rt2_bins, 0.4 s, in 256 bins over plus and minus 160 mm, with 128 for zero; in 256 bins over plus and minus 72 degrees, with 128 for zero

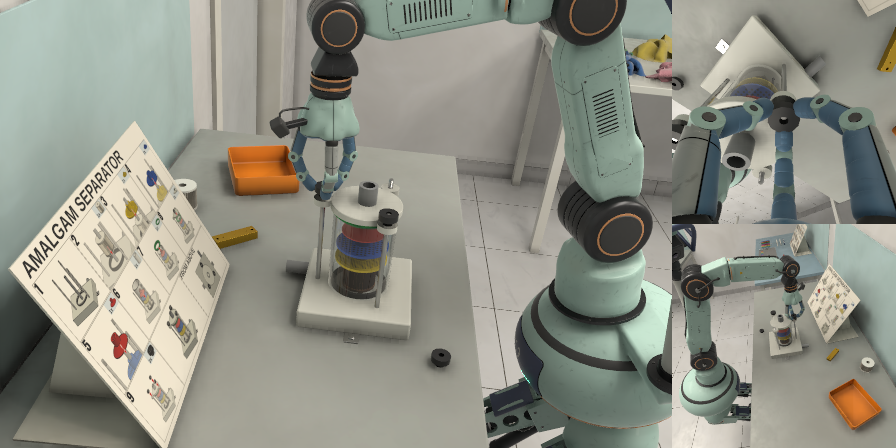R 445 44 210, 0 0 -100, 13 -99 0, 23, tips 0 -19 146, 17 9 145, -17 10 146. Base. Camera 494 969 685, -7 -86 -51, -100 4 7

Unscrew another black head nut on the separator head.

0 128 128 128 128 128 213 241 128 128 128 128 128 128 128 128 128 128 128 128
